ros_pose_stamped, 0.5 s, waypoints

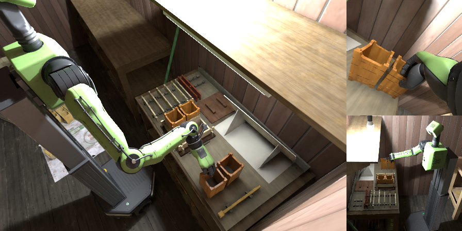R 331 -596 146, -5 -21 -98, -23 -95 22, 18, tips 15 31 125, 24 63 125, 7 63 125, -10 40 66. Base. Camera 19 -800 1054, 36 48 -80, 74 -67 -8
pose: {position: {x: 0.3315, y: -0.5961, z: 0.1456}, orientation: {x: 0.987, y: -0.117, z: -0.014, w: 0.109}}
gripper: {position: 0.0177}
thumb: {thumb_x: 0.0146, thumb_y: 0.0306, thumb_z: 0.1247}
index: {index_x: 0.0237, index_y: 0.0633, index_z: 0.1255}
middle: {middle_x: 0.0066, middle_y: 0.0633, middle_z: 0.1253}
ring: {ring_x: -0.0102, ring_y: 0.0402, ring_z: 0.0660}
base: {forward: 0.0000, left: 0.0000, turn_left: 0.000}

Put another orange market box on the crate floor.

pose: {position: {x: 0.3316, y: -0.5960, z: 0.1352}, orientation: {x: 0.988, y: -0.115, z: -0.007, w: 0.102}}
gripper: {position: 0.0180}
index: {index_x: 0.0239, index_y: 0.0631, index_z: 0.1255}
middle: {middle_x: 0.0066, middle_y: 0.0632, middle_z: 0.1253}
ring: {ring_x: -0.0102, ring_y: 0.0401, ring_z: 0.0653}
